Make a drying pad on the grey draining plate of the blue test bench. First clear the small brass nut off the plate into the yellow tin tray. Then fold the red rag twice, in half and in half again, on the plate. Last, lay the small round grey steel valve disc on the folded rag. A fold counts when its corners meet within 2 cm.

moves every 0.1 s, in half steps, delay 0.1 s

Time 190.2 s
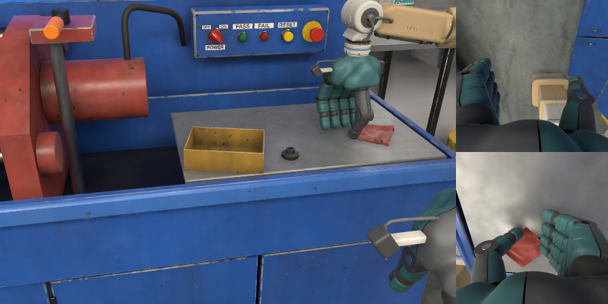C528 R577617514500600499470501595039t500466680i543531684m514531684r486531684l457531684e658557530 L562601337500600500480500598156t500597680i543407683m514407683r486407683l457407683e645537347

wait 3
R502500500
hold
R502500498
R502502498
hold
hold
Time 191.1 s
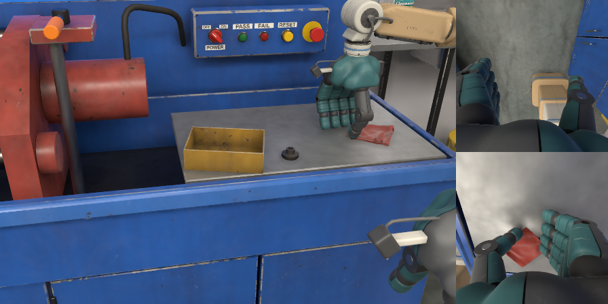C528 R577617514501600500470501595039t500466680i543531684m514531684r486531684l457531684e658557529 L562601337500600500480500598156t500597680i543407683m514407683r486407683l457407683e645537347

Rt500501500i500499500m500499500r500499500l500499500
Rt500506499i500497499m500497499r500497499l500497499
Rt500512497i500494499m500494499r500494499l500494499
Rt500514496i500493498m500493498r500493498l500493498
R504500499t500516495i500492498m500492498r500492498l500492498
Rt500513496i500493499m500493499r500493499l500493499
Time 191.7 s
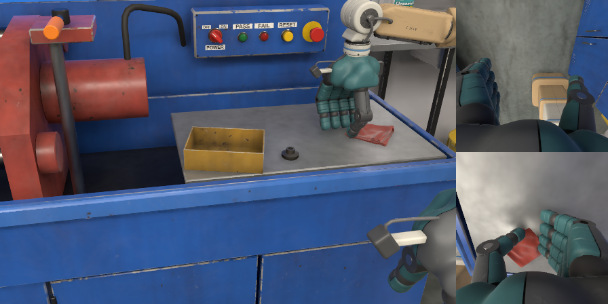C528 R577617514501600499470501595027t500474678i543526683m514526683r486526683l457526683e658557529 L562601337500600500480500598156t500597680i543407683m514407683r486407683l457407683e644537347

Rt500508498
Rt500502500
R504492497t500498502i500500501m500500501r500500501l500500501
R504486499t500495503
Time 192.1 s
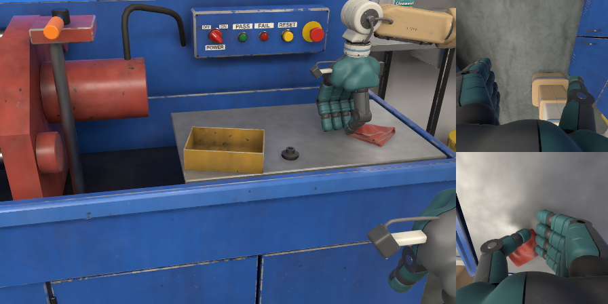C528 R577618514500600499470501595009t500484675i543520681m514520681r486520681l457520681e658557529 L562601337500600500480500598156t500597680i543407683m514407683r486407683l457407683e645537347

R502480500t500494503i500501501m500501501r500501501l500501501
R502476500
R502478500t500495502
R502486500t500491502i500505501m500505501r500505501l500505501
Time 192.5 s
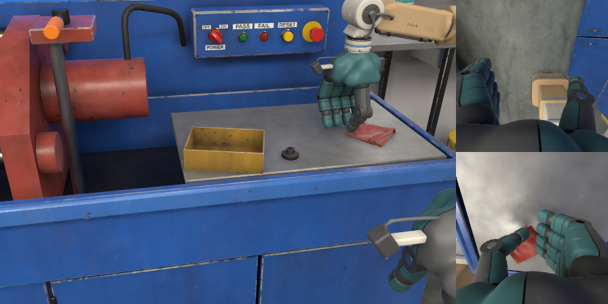C528 R577615514500600499470501595014t500480678i543520682m514520682r486520682l457520682e658556531 L562601337500600500480500598156t500597680i543407683m514407683r486407683l457407683e645537347

hold
hold
hold
hold
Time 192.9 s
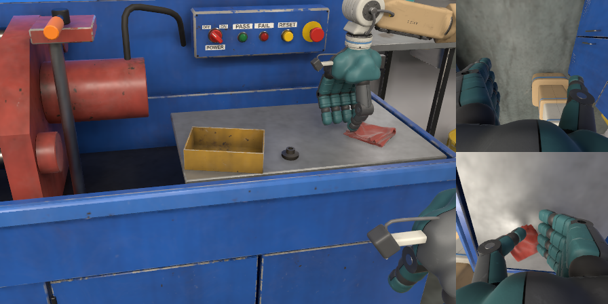C528 R577613514500600499470501595025t500474680i543524683m514524683r486524683l457524683e658556531 L562601337500600500480500598156t500597680i543407683m514407683r486407683l457407683e645537347

R506494497502514500500t500494500i500506500m500506500r500506500l500506500
R509490496504530497500
R513490495503542495500
R513490495503550495500
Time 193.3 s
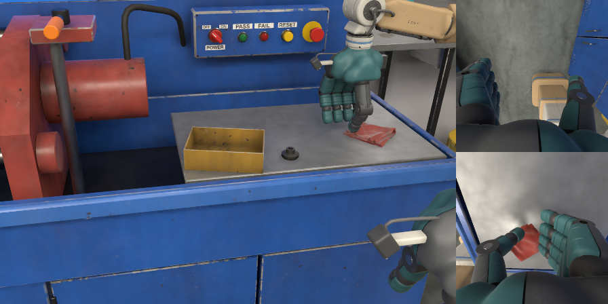C528 R578613514501600500481500598034t500469680i543529683m514529683r486529683l457529683e658556531 L562601337500600500480500598156t500597680i543407683m514407683r486407683l457407683e645537347

R515490495503552495500
R515492495505552493500
R513494495504552491500
R513496493502550489500
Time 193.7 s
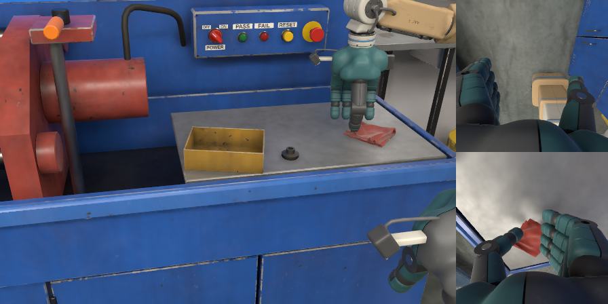C528 R580611513506600502520497598039t500466680i543531683m514531683r486531683l457531683e657556530 L562601337500600500480500598156t500597680i543407683m514407683r486407683l457407683e645537347

R513498493502550489500
R513500495504550487500
R514500497501550485500
R513502495500548488500
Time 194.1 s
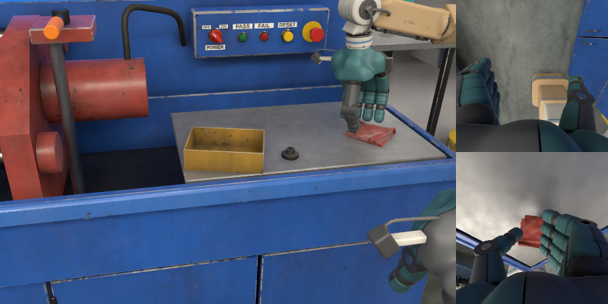C528 R583612512515599500555492583039t500466680i543531683m514531683r486531683l457531683e654556528 L562601337500600500480500598156t500597680i543407683m514407683r486407683l457407683e645537347

R512502498500540490500
R510500498498530492500
R506498499499516496500
hold
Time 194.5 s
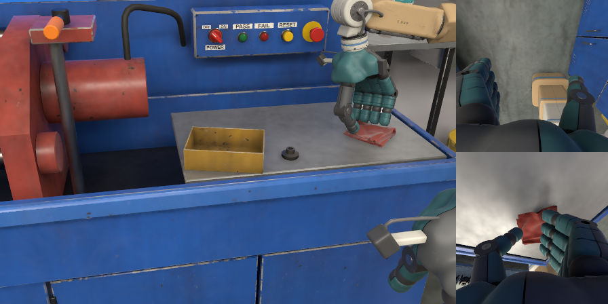C528 R585613511522597494577486562039t500466680i543531683m514531683r486531683l457531683e653555529 L562601337500600500480500598156t500597680i543407683m514407683r486407683l457407683e645537347

hold
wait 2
R504498497
R504504497
R502508498
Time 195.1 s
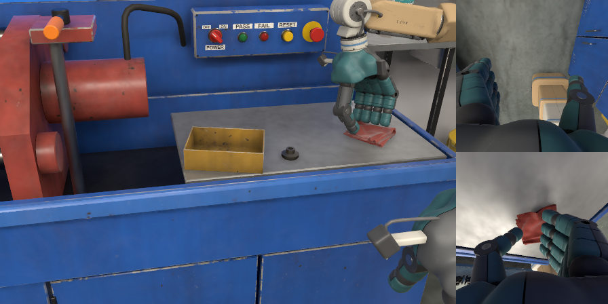C528 R585613511522597493578486561039t500466680i543531683m514531683r486531683l457531683e653555529 L562602337500600500480500598156t500597680i543407683m514407683r486407683l457407683e645537347

R502508500
R502506500500500500500
R502506498
R502506498
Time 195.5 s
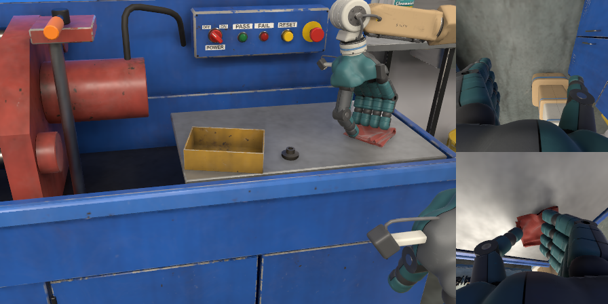C528 R585615511523597493578486561039t500466680i543531683m514531683r486531683l457531683e653555528 L562601337500600500480500598156t500597680i543407683m514407683r486407683l457407683e645537347

R504496499t500499501
Rt500497501
Rt500498501
hold
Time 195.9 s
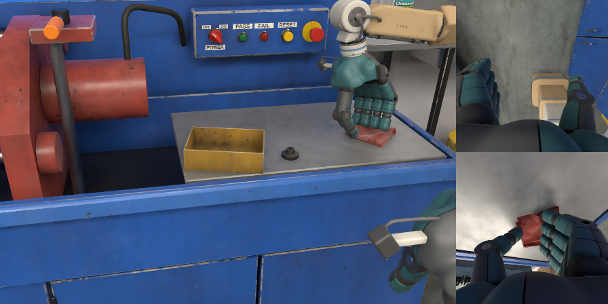C528 R585616511523597493578486561038t500467680i543531683m514531683r486531683l457531683e653555528 L562602337500600500480500598156t500597680i543407683m514407683r486407683l457407683e645537347

hold
Rt500498501
R502496498
R502498498
R502500498
hold
hold
L504496499
Rt500497501
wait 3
R504500499498500502500
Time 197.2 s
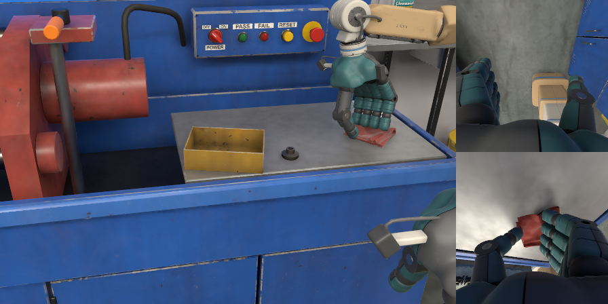C528 R585616511522597493578486561039t500466680i543531683m514531683r486531683l457531683e653555528 L562601337500600500480500598156t500597680i543407683m514407683r486407683l457407683e645537347

R504502499497502505500
Rt500496500
hold
hold
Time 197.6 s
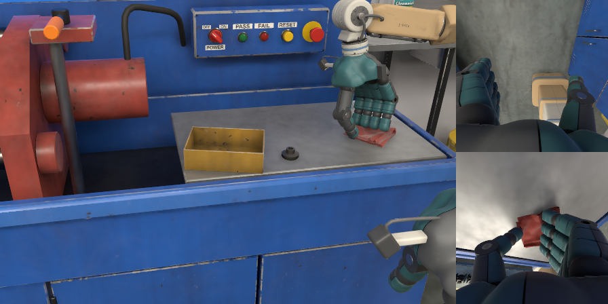C528 R585616511520598492579489560039t500466680i543531683m514531683r486531683l457531683e654555529 L562601337500600500480500598156t500597680i543407683m514407683r486407683l457407683e645537347

hold
Rt500497501i500501500
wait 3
R504500499498500500500t500498501
R504500499498500502500
R504500499498500502500
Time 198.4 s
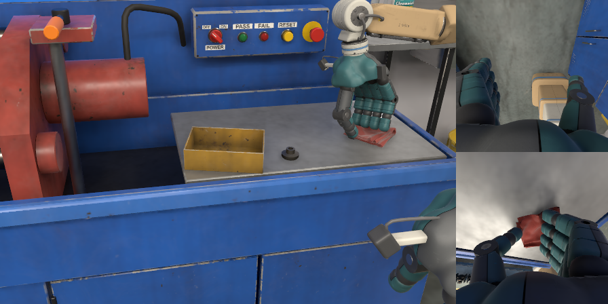C528 R585616511520598491579489560040t500465680i543531683m514531683r486531683l457531683e654555529 L562601337500600500480500598156t500597680i543407683m514407683r486407683l457407683e645537347

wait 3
R502502498t500500501
Rt500500501i500501500
Rt500500501
R504502499t500499500
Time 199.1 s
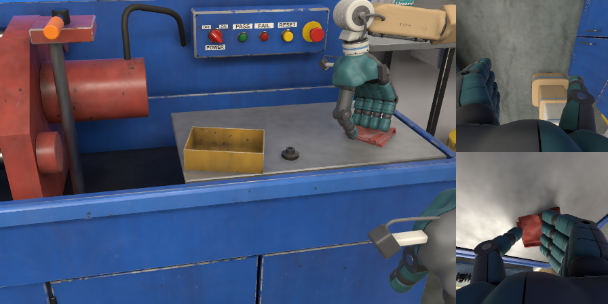C528 R585616511519598491579491560040t500465681i543531683m514531683r486531683l457531683e655555530 L562601337500600500480500598156t500597680i543407683m514407683r486407683l457407683e645537347

Rt500503499i500498500m500497500r500497500l500497500
Rt500507498m500498500r500498500l500498500
Rt500512496i500496499m500496499r500496499l500496499
Rt500515496i500495499m500495499r500495499l500495499
Rt500515495i500494498m500494498r500494498l500494498
R504498497t500514496i500493499m500493499r500493499l500493499
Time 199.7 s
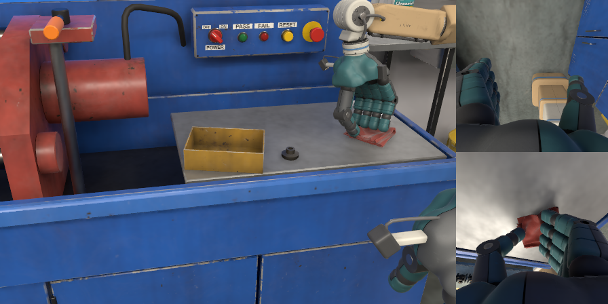C528 R585616512519598491579490560028t500474678i543528683m514528683r486528683l457528683e655555529 L562601337500600500480500598156t500597680i543407683m514407683r486407683l457407683e645537347

R504496497i500494499m500494499r500494499l500494499
R504486497t500505499
R504478499t500500501i500498500m500498500r500498500l500498500
R504478499t500495503i500501501m500501501r500501501l500501501
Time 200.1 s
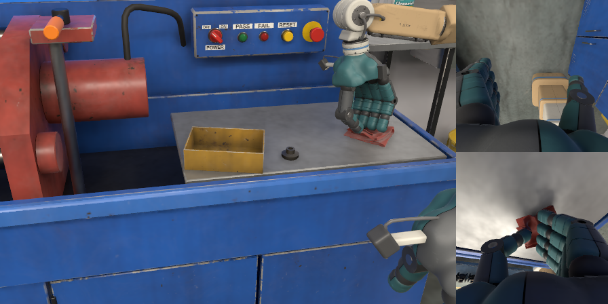C528 R585616511519598491579490560010t500486675i543521681m514521681r486521681l457521681e655555530 L562601337500600500480500598156t500597680i543407683m514407683r486407683l457407683e645537347

R504482499t500486505i500505502m500505502r500505502l500505502
hold
hold
hold
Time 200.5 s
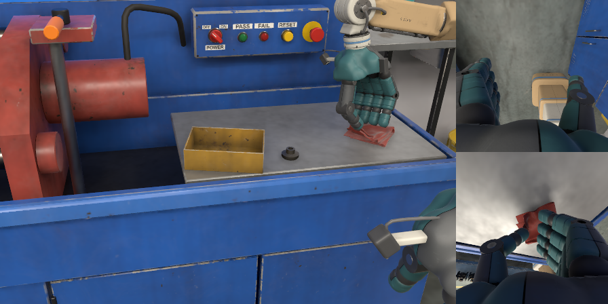C528 R585612511519598490579491560017t500480678i543523683m514523683r486523683l457523683e655554531 L562601337500600500480500598156t500597680i543407683m514407683r486407683l457407683e645537347

R502496498
R502488498501498504500t500495500i500504500m500504500r500504500l500504500
R495470493504496511500
R477462484507492515500t500496500i500503500m500503500r500503500l500503500 L506496499
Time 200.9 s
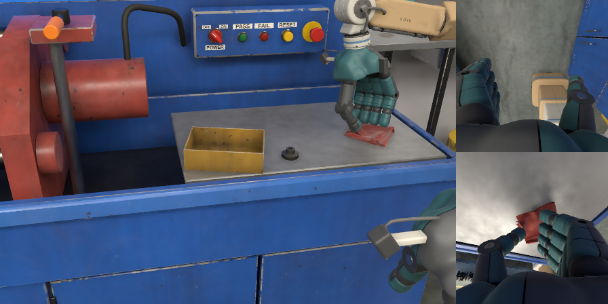C528 R585612511518598491579491561028t500472680i543526683m514526683r486526683l457526683e655554532 L562601337500600500480500598156t500597680i543407683m514407683r486407683l457407683e645537347

R449470467507482513500
R423484450504474509500
R407490439503472507500
R402490438503470507500
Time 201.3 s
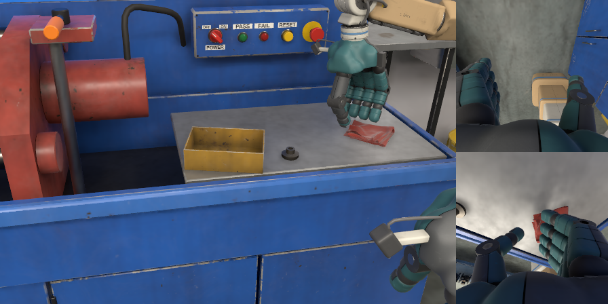C528 R574607505509599496571496570034t500469680i543529683m514529683r486529683l457529683e648554524 L562601337500600500480500598156t500597680i543407683m514407683r486407683l457407683e645537347

R402490438504468509500
R405492439502468512500
R411500440502472512500
R421508448502476510500
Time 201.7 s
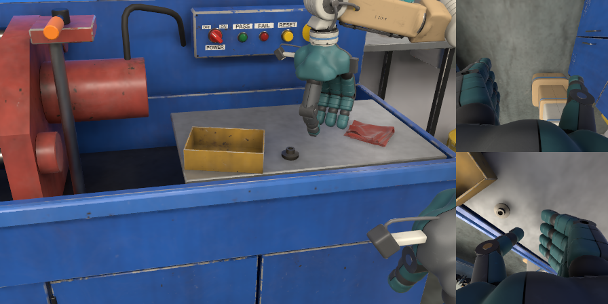C528 R555606493506600499555498583034t500468680i543529683m514529683r486529683l457529683e631548506 L562601337500600500481500598156t500597680i543407683m514407683r486407683l457407683e645537347

R441514461502482508500
R464514474501490506500
R488506488
R500498498
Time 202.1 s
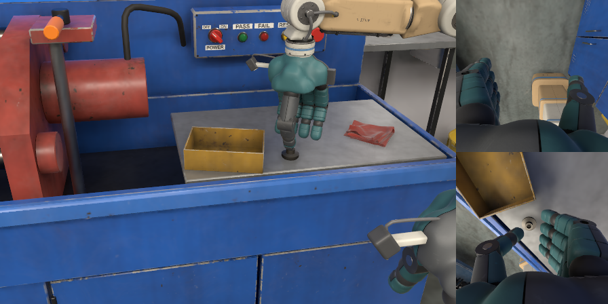C528 R538610482502600500541499591034t500468680i543529683m514529683r486529683l457529683e621539495 L562602337500600500480500598156t500597680i543407683m514407683r486407683l457407683e645538347

R504496501499500504500
hold
hold
R504498499
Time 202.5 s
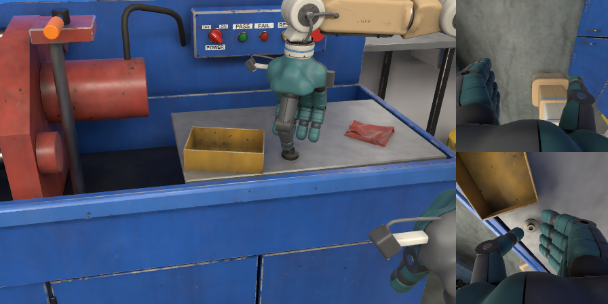C528 R538610482500600500540500592034t500468680i543529683m514529683r486529683l457529683e621540495 L562601337500600500480500598156t500597680i543407683m514407683r486407683l457407683e645538347

R504502499
R504506499
R504506499
R502506500
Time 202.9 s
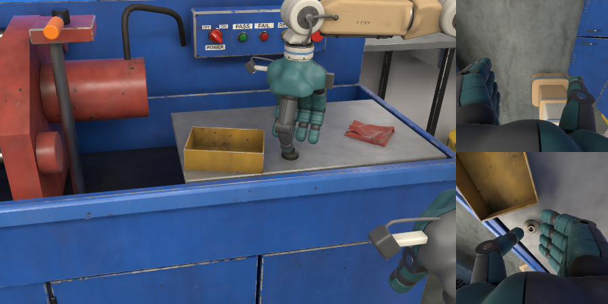C528 R538611482500600500540500591034t500468680i543529683m514529683r486529683l457529683e621540495 L562601337500600500480500598156t500597680i543407683m514407683r486407683l457407683e645537347

R502506500
R504506499
R504506499
R504508499
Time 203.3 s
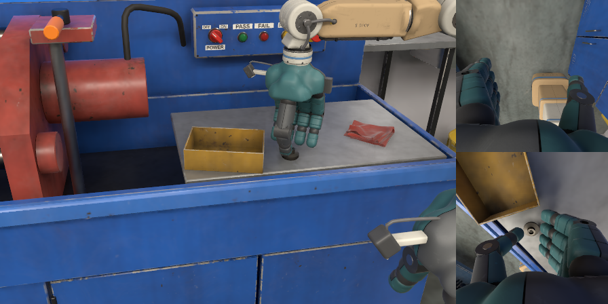C528 R537614482500600500540500591034t500468680i543529683m514529683r486529683l457529683e620539494 L562601337500600500480500598156t500597680i543407683m514407683r486407683l457407683e645538347

R506506499
R508506498
R508506498
R506506499
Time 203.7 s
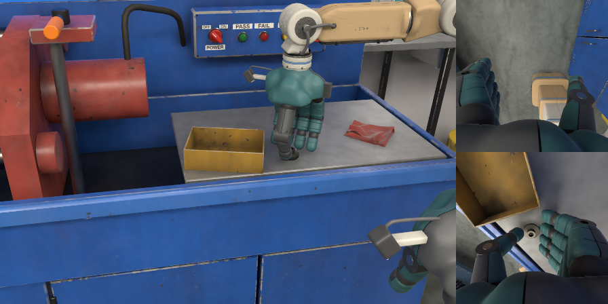C528 R537616482500600500540500591034t500468680i543529683m514529683r486529683l457529683e620539493 L562601337500600500480500598156t500597680i543407683m514407683r486407683l457407683e645538347

R506506499
R506506499
R506494499
hold
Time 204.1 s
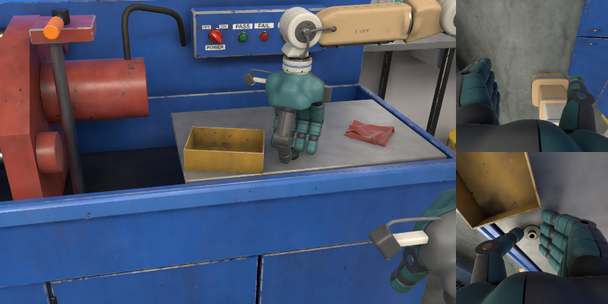C528 R537618482500600500540500592035t500468680i543529683m514529683r486529683l457529683e620539493 L562601337500600500480500598156t500597680i543407683m514407683r486407683l457407683e645537347

Rt500500501
hold
hold
R506496501
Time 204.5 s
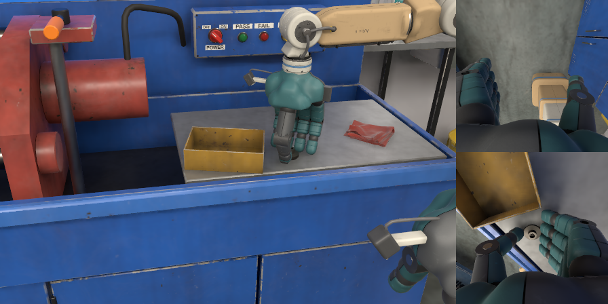C528 R537617482500600500540500591035t500468681i543529683m514529683r486529683l457529683e620539493 L562601337500600500480500598156t500597680i543407683m514407683r486407683l457407683e645537347

R506494501
R509490502496500501500
R513484504493500503500
hold
R506492501
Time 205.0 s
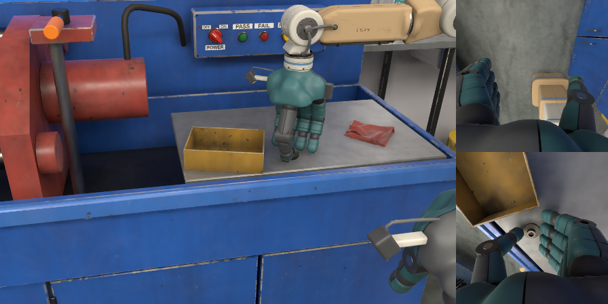C528 R538616482499600497540503591035t500468681i543529683m514529683r486529683l457529683e622541495 L562602337500600500480500598156t500597680i543407683m514407683r486407683l457407683e645537347

L506496499
Rt500504499i500498500m500498500r500498500l500498500
Rt500506499i500495500m500495500r500495500l500495500
hold
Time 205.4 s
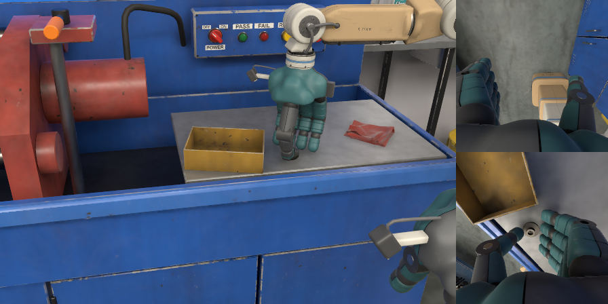C528 R538616483498600496540504591035t500468681i543529683m514529683r486529683l457529683e623542496 L562601337500600500480500598156t500597680i543407683m514407683r486407683l457407683e645538347

R506494499t500505500i500495500m500495500r500495500l500495500
Rt500505500i500495500m500495500r500495500l500495500
Rt500505500
Rt500505500i500496500m500496500r500496500l500496500
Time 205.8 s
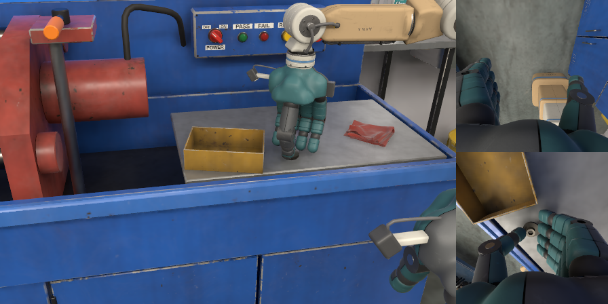C528 R539616483498600496540504591023t500474680i543523683m514523683r486523683l457523683e623542496 L562601337500600500480500598156t500597680i543407683m514407683r486407683l457407683e645538347

Rt500499500i500496500m500496500r500496500l500496500
Rt500499500i500495500m500495500r500495500l500495500
Ri500495500m500495500r500495500l500495500
Ri500495500m500495500r500495500l500495500
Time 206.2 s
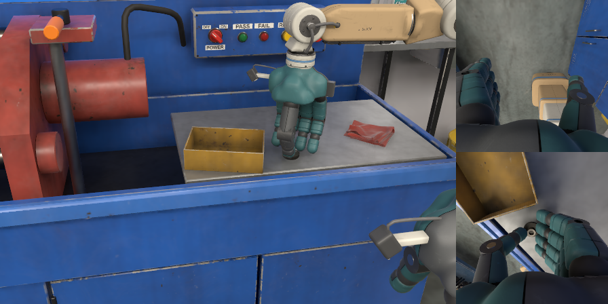C528 R538616483498600497540504591018t500475681i543519683m514519683r486519683l457519683e623542496 L562601337500600500480500598156t500597680i543407683m514407683r486407683l457407683e645538347

Ri500495500m500495500r500495500l500495500
Ri500495500m500495500r500495500l500495500
Ri500495500m500501500r500501500l500495500
Ri500495500l500495500
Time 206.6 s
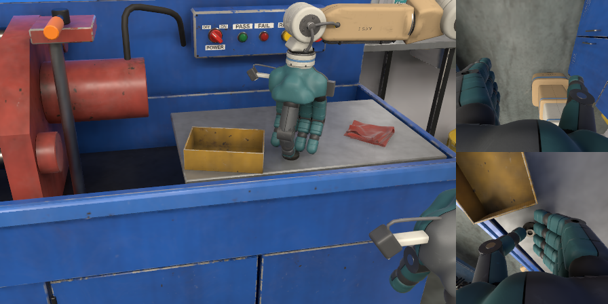C528 R538615483498600497540504591014t500474681i543514684m514514684r486514684l457514684e623542496 L562601337500600500480500598156t500597680i543407683m514407683r486407683l457407683e645538347

Ri500499500m500499500r500499500l500499500
Rt500506498i500497499m500497499r500497499l500497499
Rt500510497i500496498m500496498r500496498l500496498
Rt500512496i500495498m500495498r500495498l500495498
Rm500495498r500495498
hold
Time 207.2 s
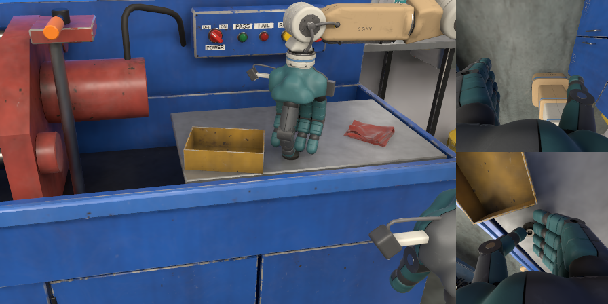C528 R538615483498600497540504591013t500474680i543513684m514513684r486513684l457513684e623542496 L562601337500600500480500598156t500597680i543407683m514407683r486407683l457407683e645538347

Rm500494498r500494498
hold
hold
R504494499
R504488499
